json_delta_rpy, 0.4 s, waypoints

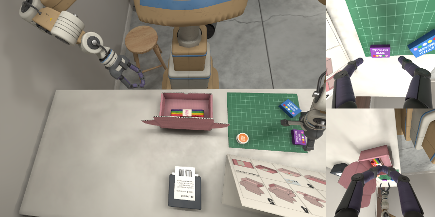R 342 -187 970, 19 52 -83, -94 35 1, 0, tips 0 -4 146, 0 7 147. L 498 442 865, 6 29 -95, -100 6 -5, 85, tips 0 51 146, 0 -50 147. Base. Camera 659 20 1573, -33 -16 -93, -8 99 -15

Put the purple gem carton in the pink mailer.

{"right": {"position": {"x": -0.1, "y": 0.0, "z": 0.1}, "rotation": {"roll": 0.1, "pitch": 0.0, "yaw": 0.0}, "thumb": {"thumb_x": 0.0, "thumb_y": 10.8, "thumb_z": -5.6}, "index": {"index_x": 0.0, "index_y": -18.8, "index_z": -9.3}}, "left": {"position": {"x": 1.8, "y": 6.8, "z": -0.5}, "rotation": {"roll": 0.1, "pitch": -0.2, "yaw": 1.2}, "thumb": {"thumb_x": 0.0, "thumb_y": -0.1, "thumb_z": 0.0}, "index": {"index_x": 0.0, "index_y": -0.4, "index_z": -0.1}}}
